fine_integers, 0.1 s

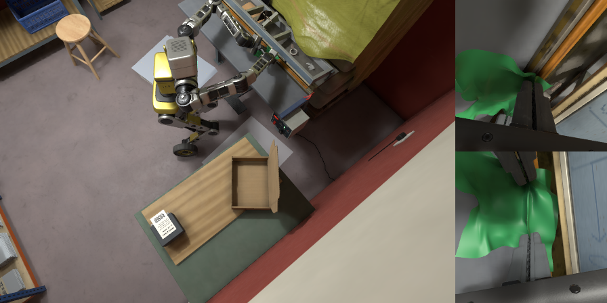R 585 189 789, 34 61 -71, 56 48 68, 2. L 539 260 790, 75 16 -64, 42 62 66, 2. Base. Camera 234 -942 2233, 2 33 -95, 100 -5 0
58526,18876,78872,10513,26179,11419,171,53875,25970,79040,9254,21546,6370,188,0,0,0

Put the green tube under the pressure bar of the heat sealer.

58477,18863,78909,10509,26174,11405,285,53845,26000,79020,9248,21558,6385,526,-1,-3,-4
